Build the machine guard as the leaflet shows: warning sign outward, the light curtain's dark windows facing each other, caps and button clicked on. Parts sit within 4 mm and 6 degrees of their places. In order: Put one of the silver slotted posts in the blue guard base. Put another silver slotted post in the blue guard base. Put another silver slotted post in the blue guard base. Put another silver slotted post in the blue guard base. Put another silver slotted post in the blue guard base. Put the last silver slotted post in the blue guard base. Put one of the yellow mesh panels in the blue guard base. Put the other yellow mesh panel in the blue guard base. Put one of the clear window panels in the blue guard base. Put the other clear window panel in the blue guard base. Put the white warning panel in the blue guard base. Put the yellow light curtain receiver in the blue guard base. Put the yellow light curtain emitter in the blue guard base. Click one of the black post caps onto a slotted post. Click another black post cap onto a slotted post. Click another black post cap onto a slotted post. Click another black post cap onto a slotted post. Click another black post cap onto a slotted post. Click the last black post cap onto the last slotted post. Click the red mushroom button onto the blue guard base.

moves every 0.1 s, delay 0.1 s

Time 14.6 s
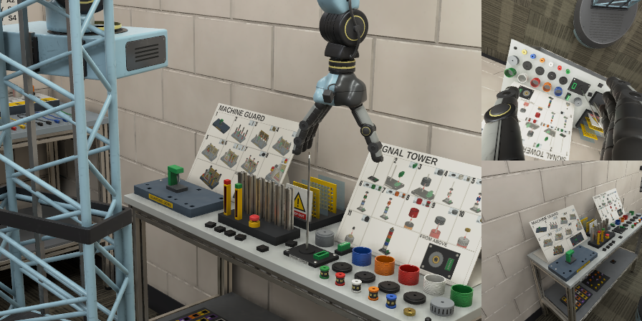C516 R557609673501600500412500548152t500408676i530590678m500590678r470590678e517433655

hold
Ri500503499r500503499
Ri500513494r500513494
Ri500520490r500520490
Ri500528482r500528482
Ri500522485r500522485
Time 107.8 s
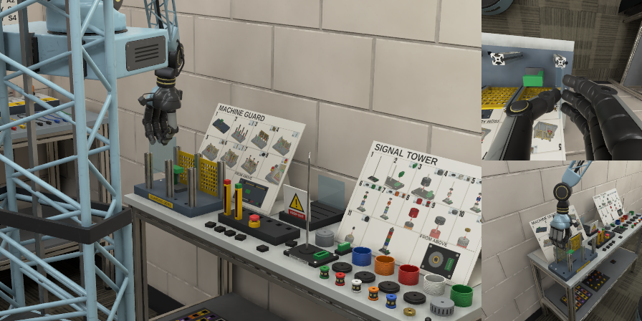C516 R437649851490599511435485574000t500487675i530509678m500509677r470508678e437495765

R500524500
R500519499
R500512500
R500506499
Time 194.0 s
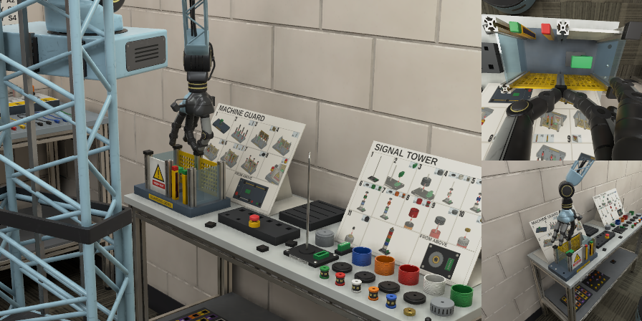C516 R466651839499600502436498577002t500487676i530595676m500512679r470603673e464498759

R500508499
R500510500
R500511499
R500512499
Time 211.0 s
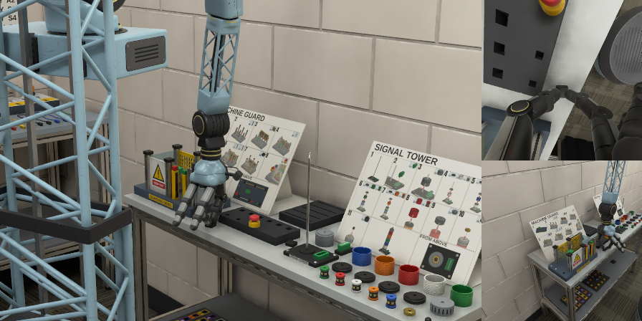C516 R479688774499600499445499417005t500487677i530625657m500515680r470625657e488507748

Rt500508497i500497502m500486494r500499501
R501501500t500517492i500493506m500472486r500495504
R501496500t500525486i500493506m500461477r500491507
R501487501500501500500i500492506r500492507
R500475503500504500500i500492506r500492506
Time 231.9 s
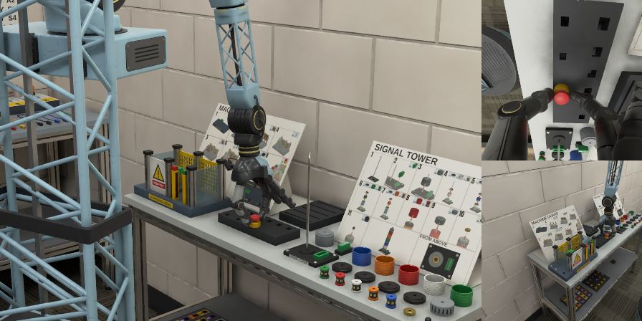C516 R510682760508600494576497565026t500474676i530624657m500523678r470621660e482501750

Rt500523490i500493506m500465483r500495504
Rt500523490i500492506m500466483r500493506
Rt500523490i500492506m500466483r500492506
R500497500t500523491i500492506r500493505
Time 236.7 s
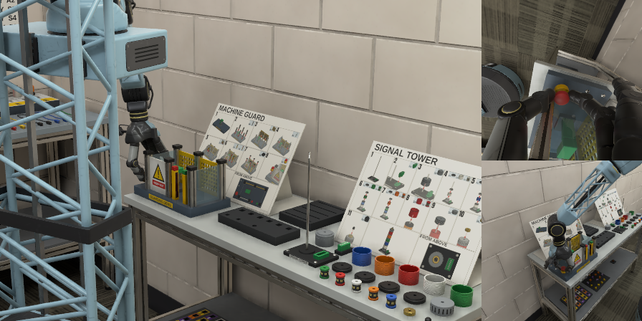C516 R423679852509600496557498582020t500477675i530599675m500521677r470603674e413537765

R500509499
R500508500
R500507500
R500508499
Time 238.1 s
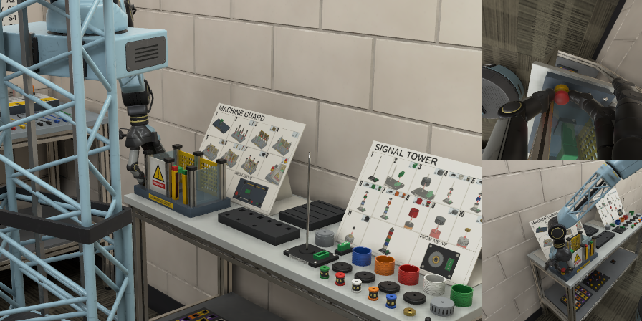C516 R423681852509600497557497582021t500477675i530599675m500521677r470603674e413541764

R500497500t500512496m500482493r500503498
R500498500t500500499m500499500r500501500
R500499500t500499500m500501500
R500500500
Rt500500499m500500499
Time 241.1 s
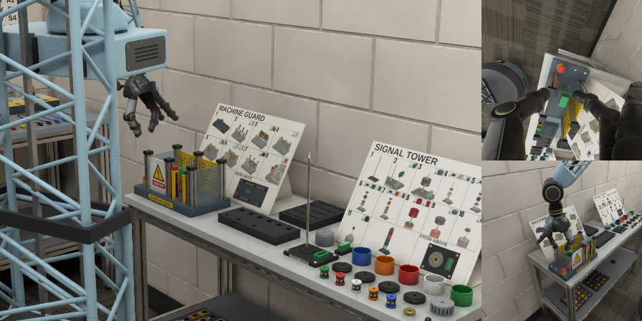C516 R423640852509600497557497582041t500467675i530622660m500531678r470622659e410498766

hold
hold
hold
hold
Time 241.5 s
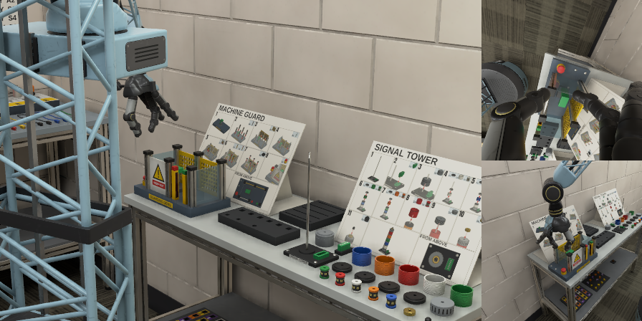C516 R423640852509600497557497582041t500467675i530622660m500531678r470622659e410498766

hold
hold
hold
hold
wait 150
done
